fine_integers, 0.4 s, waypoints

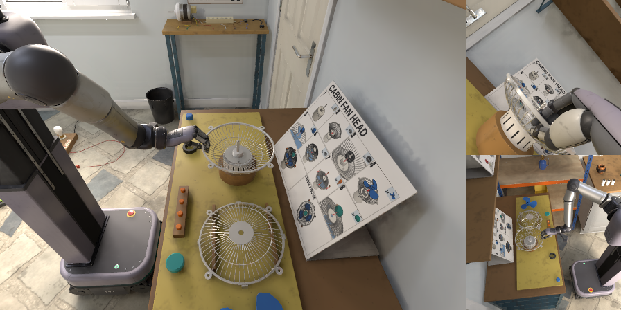R 534 -112 124, 66 7 -75, 75 3 66, 0, tips 12 33 104, 18 44 104, 5 42 105, -11 44 102. Base. Camera 580 -679 630, 5 72 -69, 100 -5 1
53364,-11239,12386,17711,18721,7445,0,1163,3347,10371,1752,4389,10421,513,4152,10491,-1066,4356,10230,0,0,0

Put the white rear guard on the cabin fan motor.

53298,-11198,11701,17711,18729,7445,0,1036,5938,8989,1618,2644,9456,449,3501,10190,-999,3971,10055,-4,-8,-1
